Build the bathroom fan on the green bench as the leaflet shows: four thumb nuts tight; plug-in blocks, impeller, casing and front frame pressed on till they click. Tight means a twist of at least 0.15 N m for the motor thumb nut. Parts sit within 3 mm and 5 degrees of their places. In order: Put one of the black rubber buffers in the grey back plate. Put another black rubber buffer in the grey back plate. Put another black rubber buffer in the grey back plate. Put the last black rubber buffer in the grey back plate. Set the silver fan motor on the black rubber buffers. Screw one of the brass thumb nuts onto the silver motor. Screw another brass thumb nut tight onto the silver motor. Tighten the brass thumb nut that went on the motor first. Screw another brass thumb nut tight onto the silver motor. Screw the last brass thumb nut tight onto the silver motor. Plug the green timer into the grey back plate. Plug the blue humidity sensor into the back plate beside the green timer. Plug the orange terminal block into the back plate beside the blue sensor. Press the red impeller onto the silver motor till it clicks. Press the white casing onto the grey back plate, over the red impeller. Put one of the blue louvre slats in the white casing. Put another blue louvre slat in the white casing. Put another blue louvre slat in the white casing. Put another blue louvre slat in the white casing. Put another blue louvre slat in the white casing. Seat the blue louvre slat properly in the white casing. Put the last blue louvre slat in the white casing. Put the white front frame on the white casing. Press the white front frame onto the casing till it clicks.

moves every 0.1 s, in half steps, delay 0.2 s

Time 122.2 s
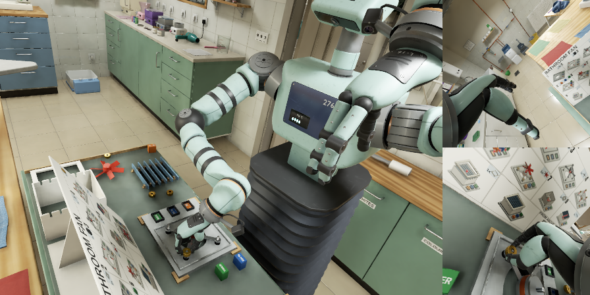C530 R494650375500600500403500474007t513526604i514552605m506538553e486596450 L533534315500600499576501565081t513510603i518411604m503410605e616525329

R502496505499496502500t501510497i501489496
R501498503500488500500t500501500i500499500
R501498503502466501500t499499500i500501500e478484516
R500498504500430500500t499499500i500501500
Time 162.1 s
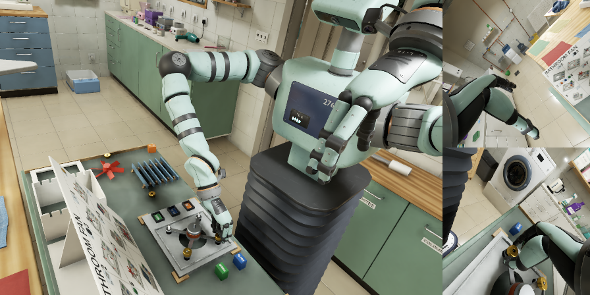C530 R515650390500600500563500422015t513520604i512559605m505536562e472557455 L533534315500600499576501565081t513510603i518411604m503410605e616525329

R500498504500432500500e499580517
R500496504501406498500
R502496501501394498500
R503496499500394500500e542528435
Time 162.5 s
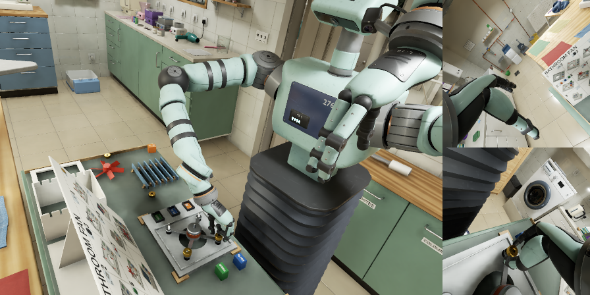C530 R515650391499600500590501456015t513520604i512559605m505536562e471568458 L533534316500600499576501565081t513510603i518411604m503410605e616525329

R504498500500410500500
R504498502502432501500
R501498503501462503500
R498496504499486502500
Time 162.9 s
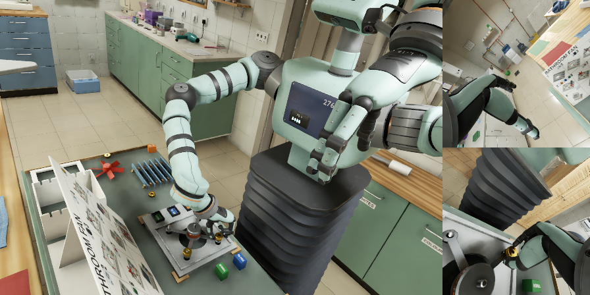C530 R515649390501600500597499526015t513520604i512559605m505536562e478576448 L533534315500600499576501565081t513510603i518411604m503410605e616525329

hold
hold
hold
Re502512501
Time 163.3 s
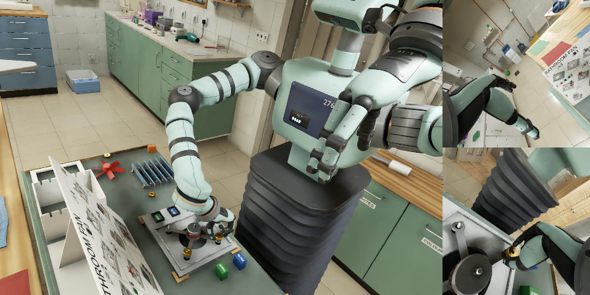C530 R515649391500600500593500537015t513520604i512559605m505536562e481577444 L533534316500600499576501565081t513510603i518411604m503410605e616525329

Re503532508
Re505544513
Rt499505500i500495500e508540512
R498500504500502500500
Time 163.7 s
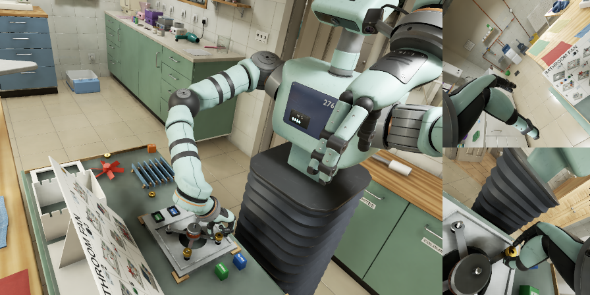C530 R515649390500600500593500537015t513520604i512559605m505536562e481580445 L533534315500600499576501565081t513510603i518411604m503410605e616525329

R498500504500508500500t500505500i501494500
R501498503500516500500t501504499i501495499
R501498503500530500500t502516495i503484494m500500498
R500498504500552500500t504529487i505472486m500500497
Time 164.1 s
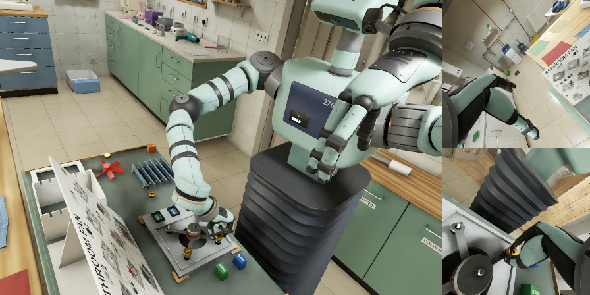C530 R515650390500600500595500533009t513524605i513555606m505536562e481585448 L533534316500600499576501565081t513510603i518411604m503410605e616525329

R500496504500568500500t505535482i506468482e473514556
R500496504500574500500t506537479i506466479m500500497
R500496504498574499500t506535480i506467480
R499496502498574499500t506532483i506469483m500500497
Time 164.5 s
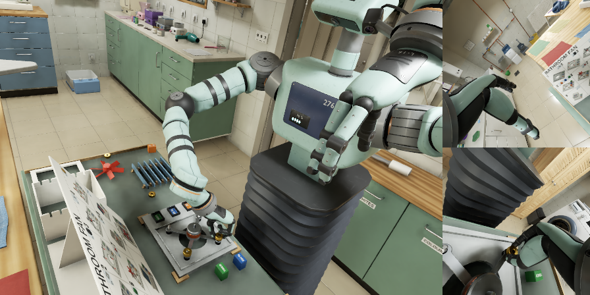C530 R515650390500600501600500492005t512526604i513552605m505536560e477587456 L533534316500600499576501565081t513510603i518411604m503410605e616525329

R499496502500574500500t507528487i505473486
R498496504499574502500t506523490i503476489m500500497
R498498504499574502500t505519493i503480492
R498498504498574499500t504516495i502483494m500500498e496506529
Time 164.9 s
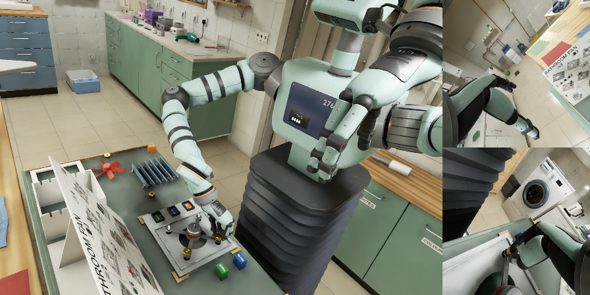C530 R515650391500600501580501440005t511527604i513553605m505536556e472586467 L533534316500600499576501565081t513510603i518411604m503410605e616526329

R500498504498572499500t504514495i502484494m500501498
R500498504500572500500t503513496i503486495
R500498504499574502500t502513496
R500498504499576502500t502518493i503479492
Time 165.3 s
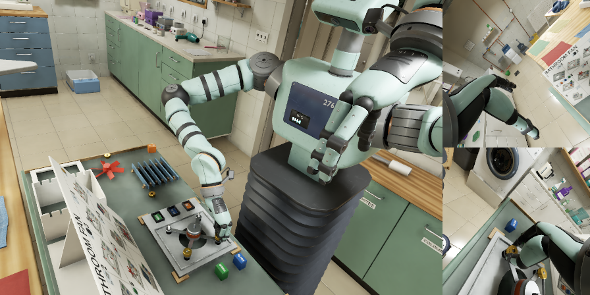C530 R515650390500600501543501410006t513526604i513554605m505537554e471587474 L533534315500600500576501565081t513510603i518411604m503410605e616525329

R500496504497576501500t503525488i504472486
R498496504499574502500t504528487i506470485
R498496504499574502500t504527487i506470485
R501496503499574502500
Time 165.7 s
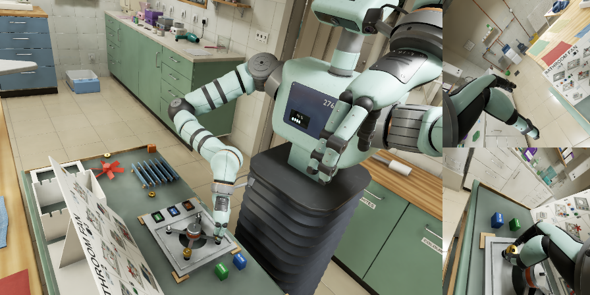C530 R515650390501600500482501402006t514527603i513554605m505537553e477599476 L533534315500600500576501565081t513510603i518411604m503410605e616525329

R500496504501574503500t502525488i505472487
R500496504501574503500t501523489i505475488
R501498503501576503500t501521491i504476489
R501498503501576503500t501520492i504477491e605564470
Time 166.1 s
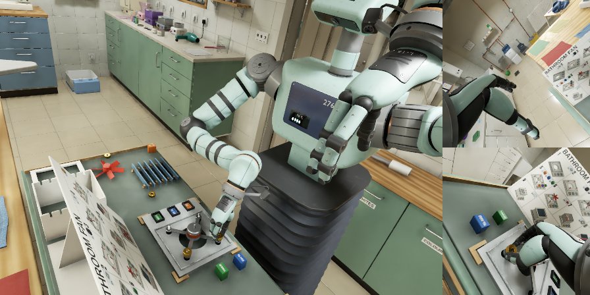C530 R515650391501600500438501422006t515527604i513554605m505537553e488612472 L533534316500600499576501565081t513510603i518411604m503410605e616525329

R500496504501560503500t500522491i504477490
R500496504501530503500
Rt500521491i504478490
hold
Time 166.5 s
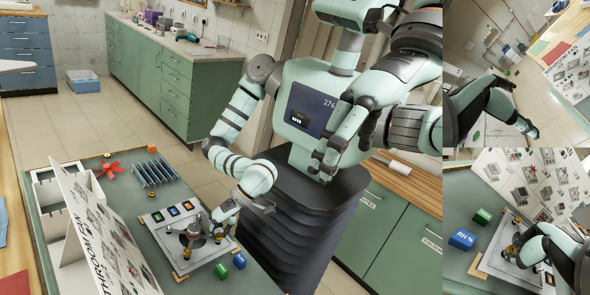C530 R515650390501600500406501465006t514527604i514553605m505537553e508625466 L533534315500600499576501565081t513510603i518411604m503410605e616525329

Rt501524490i502475488
R501496503499496502500t501514496i500485495
R501498503499490502500t500501500i499499500e471486501
R501498503500468500500t500499500i500501500
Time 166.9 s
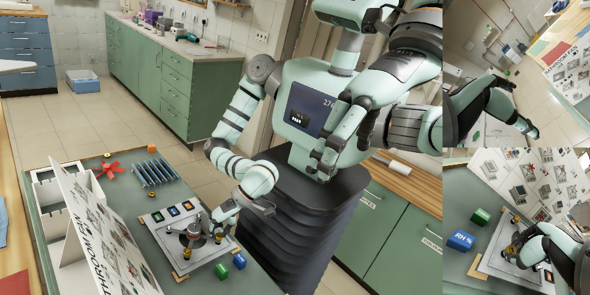C530 R515650390500600500406500466006t514526604i515553605m505537553e510626465 L533534316500600499576501565081t513510603i518411604m503410605e616525329

R498498504501434498500i501501500
R498498504501412498500t500498500i501501500
R498496504501404498500t500498500i501502500
R500496504501400498500t500498500
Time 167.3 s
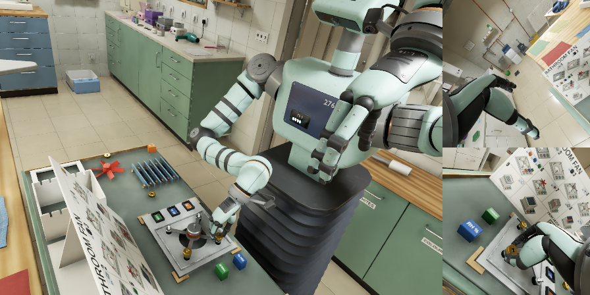C530 R515650390499600500423500436010t514524604i515556605m505537553e497619467 L533534316500600499576501565081t513510603i518411604m503410605e616525329

R501496503499400497500e427412531
R501496503500400496500t500497500i499500500m500499504
R501496503502400496500
R501496503501402498500
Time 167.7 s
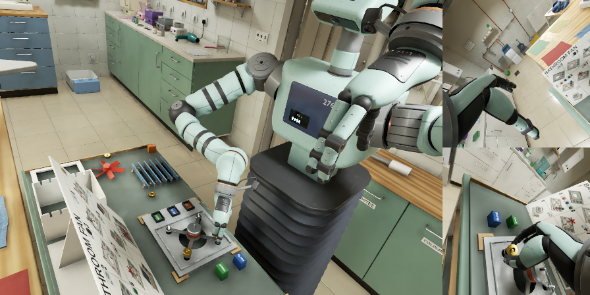C530 R515650391499600500477500403013t514522604i516558605m505537553e478601474 L533534316500600499576501565081t513510603i518411604m503410605e616525329

R499496502499404497500
R496494500500406496500e491436457
R495494498501406498500
R501494498499404497500
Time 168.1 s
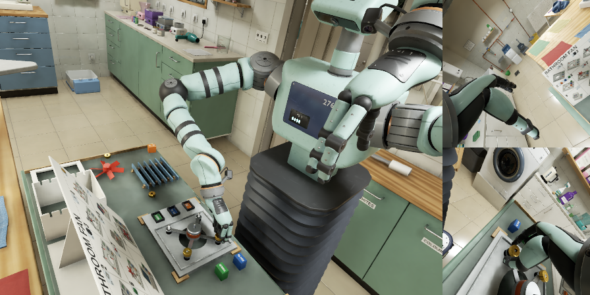C530 R515650391498600501556502417015t514520604i515558606m505536557e470582471 L533534316500600499576501565081t513510603i518411604m503410605e616525329

R504494502500402496500i500498499
R504494502501400498500
R502496501501400498500t499500500i499500500m500500501
R502496501501406498500
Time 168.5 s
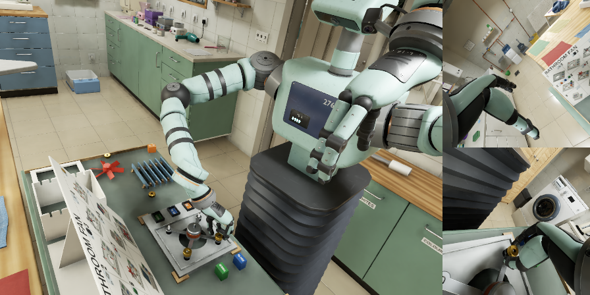C530 R515650391499600500597501476014t514520604i515557605m505536557e473582462 L533534316500600499576501565081t513510603i518411604m503410605e616525329

R504496502500420500500m500500502
R504496502500440500500i499501500m500500503
R501496503502470501500m500500503
Rm500500503
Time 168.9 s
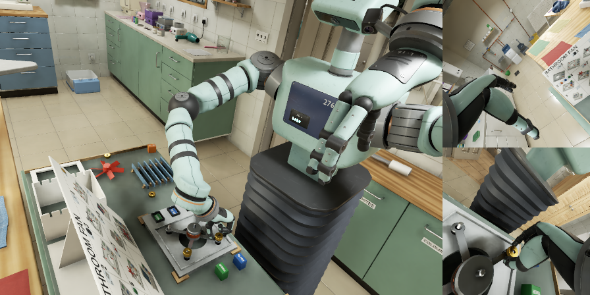C530 R515650391500600500592500539014t513520604i514558605m505536559e481583448 L533534315500600499576501565081t513510603i518411604m503410605e616525329

R501498503499498502500
hold
hold
R501496503500502500500t500503501i500496500
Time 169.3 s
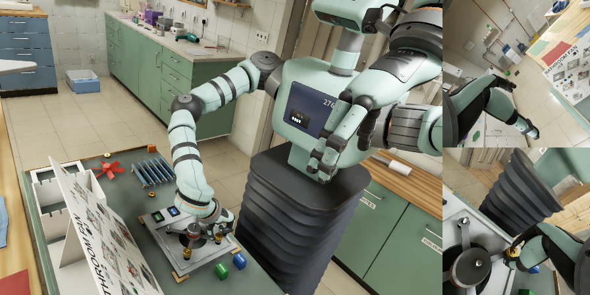C530 R515650391500600500589500546015t513520604i513559605m505536562e483583444 L533534316500600499576501565081t513510603i518411604m503410605e616525329

R500496504500506500500t500504501
R500496504500514500500t500504500i500495500
R501498503500524500500t500504499i500496499
R501498503500544500500t501518494i502483494m500500499e478498530
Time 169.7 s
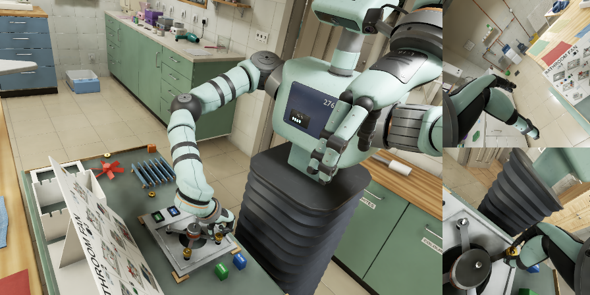C530 R515650391500600500589500545012t513522605i513556605m505536562e482583445 L533534316500600499576501565081t513510603i518411604m503410605e616525329

R500498504498564499500t503531486i505471486m500500497
R498496504498574499500t506540477i508464477
R498496504498576499500m500500497
R501496503500576500500t507537479m500500497
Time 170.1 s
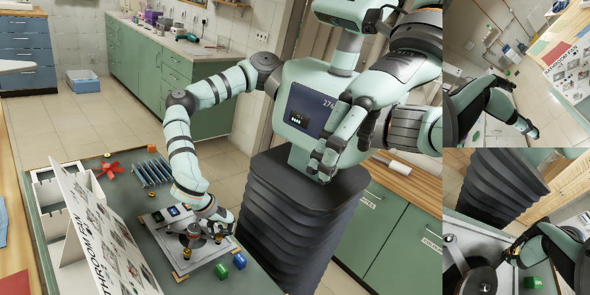C530 R515650391499600500600501507006t511526604i513552605m506536560e478583451 L533534316500600499576501565081t513510603i518411604m503410605e616526329

R499496502500576500500t507534482i506467481e476480544
R499496502498576499500t507530486i505472485m500500497
R498496504498578499500t506524491i504477490
R498498504500578500500t505519493i502481492m500500497e486474522
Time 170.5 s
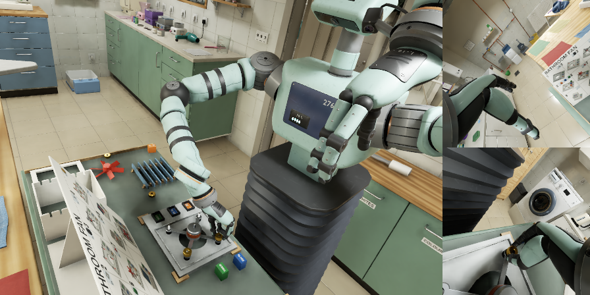C530 R515650391499600501587501451005t511527604i514552605m506536557e472581463 L533534316500600499576501565081t513510603i518411604m503410605e616525329

R500498504500574500500t504515495i502484494
R500498504498574499500t502511497i502488496m500501498
R500498504497576501500t502509498i502489497
R498496504499578502500t503512496i503485495m500501499
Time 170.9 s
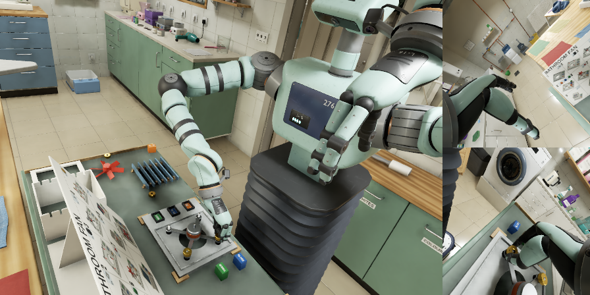C530 R515650391500600501547501412006t513526604i513554605m506536554e469577468 L533534315500600500576501565081t513510603i518411604m503410605e616526329

R498496504499578502500t503516494i503481493
R498498504499578502500t502517494i503479492
R500498504498578504500t502521491i504475489
R500498504498578504500t502522491i505474488
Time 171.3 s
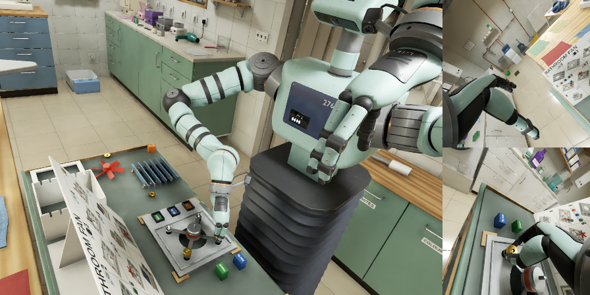C530 R515650391501600501491501400006t514527604i513554605m506538552e472591473 L533534316500600499576501565081t513510603i518411604m503410605e616526329

R498498504499578502500
R498496504499576502500t502523490i504472487
R500496504501576503500i505474488
R500498504501578503500t501523490i504475489
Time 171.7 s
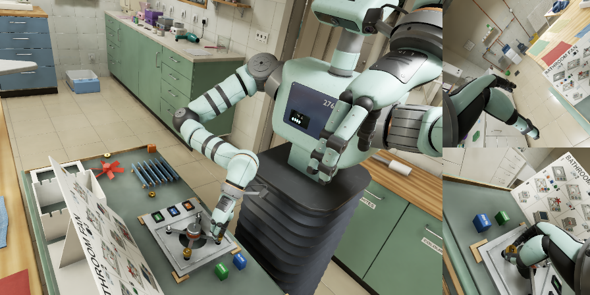C530 R515650390501600500438501422006t515527604i513554605m506538552e482604469 L533534316500600499576501565081t513510603i518411604m503410605e616526329

R500498504501572503500t501522491i504476490
R500498504501544503500t500520492i504478491
Rt500519493i504480492
R500498504501504503500t499516494i503481493
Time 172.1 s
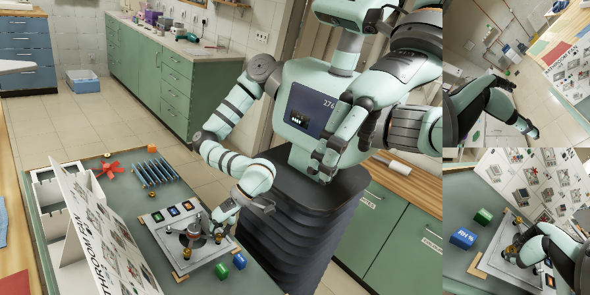C530 R515650390501600500407501464006t515527604i513553605m506538552e500620464 L533534315500600500576501565081t513510603i518411604m503410605e616525329

Ri501482493
Rt501518493i501479491
R501496503500500500500i503480492
hold
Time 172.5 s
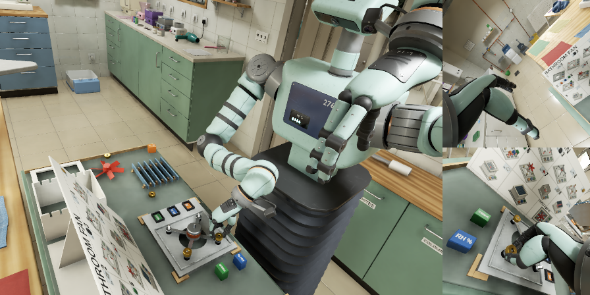C530 R515650390500600500406500467007t514526604i513553605m506538552e504622463 L533534316500600499576501565081t513510603i518411604m503410605e616525329

hold
hold
hold
hold
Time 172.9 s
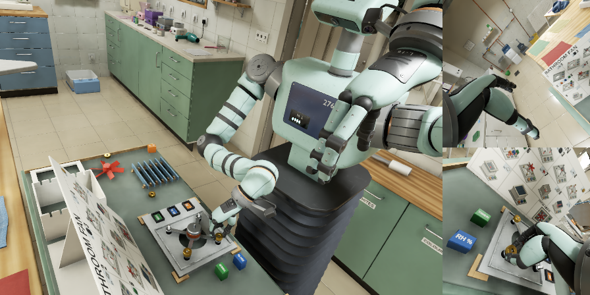C530 R515650390500600500405501467007t514526604i514553605m506538552e504622463 L533534316500600499576501565081t513510603i518411604m503410605e616526329

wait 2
Rt501517494i502481493
R500498504500492500500t501508498i501491498
R500498504499478502500t500499500i501500500
R500498504500448500500i501501500
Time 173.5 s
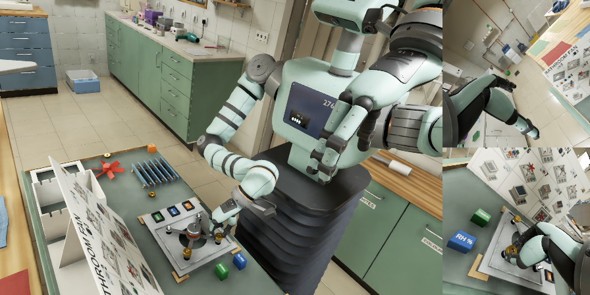C530 R515650390500600500406500467007t514526604i513553605m506538552e504622463 L533534316500600499576501565081t513510603i518411604m503410605e616526329

R498498504501418498500t499498500i501501500
R498498504501404498500t499498500i500501500
R498496504499402497500t499497500i500501500e419412536
R501494503499402497500
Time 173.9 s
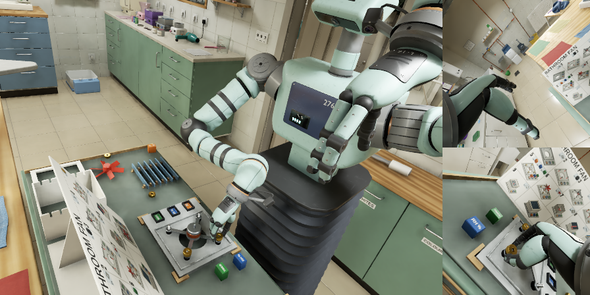C530 R515650391499600501424500435010t514524604i513556606m506538552e489611466 L533534316500600499576501565081t513510603i518411604m503410605e616526329

R501494503499400497500i500501499
R501496503501400498500
R501496503501402498500
R499496502500412496500e475404467
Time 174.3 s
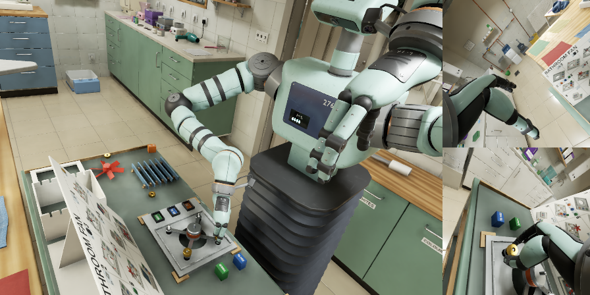C530 R515650391499600501498501400014t513522604i513559605m506538552e474594473 L533534316500600499576501565081t513510603i518411604m503410605e616526329

R500494500500422496500e487398446
R496494498501428498500i501499500e499432452
R496494498500426500500
R500494500499418497500
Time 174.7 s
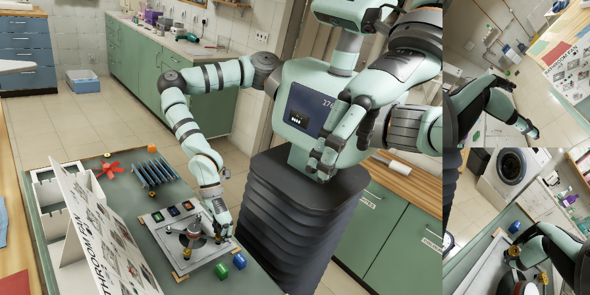C530 R515650391499600501558501419014t513522604i513559605m506538552e469574467 L533534316500600499576501565081t513510603i518411604m503410605e616526329

R504496502500412496500
R503496503501406498500t500499500i499499500m500499503
R502496501500402500500i499500500m500499506
R503498499500402500500m500499507
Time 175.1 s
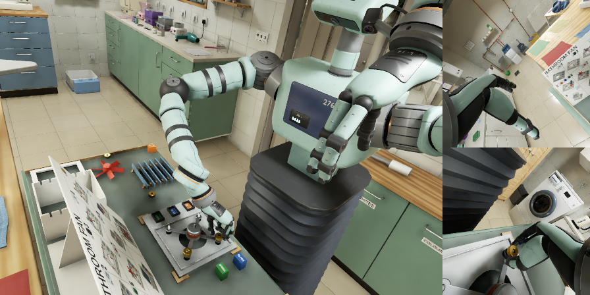C530 R515650391500600500595500468014t513521604i514558605m506537552e472577461 L533534316500600499576501565081t513510603i518411604m503410605e616525329

R502498501502414501500t500499500e541500431
R502496501501430503500i500501500m500500504
R501496503501458503500
hold
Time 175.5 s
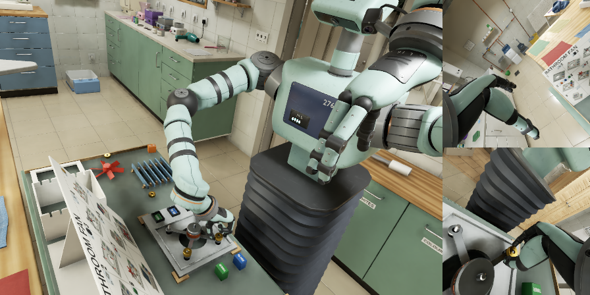C530 R515650390501600500594499535014t513520604i513558605m506536560e479580448 L533534315500600499576501565081t513510603i518411604m503410605e616525329

hold
hold
Rt500501500
R501498503500504500500t500504500i500497500
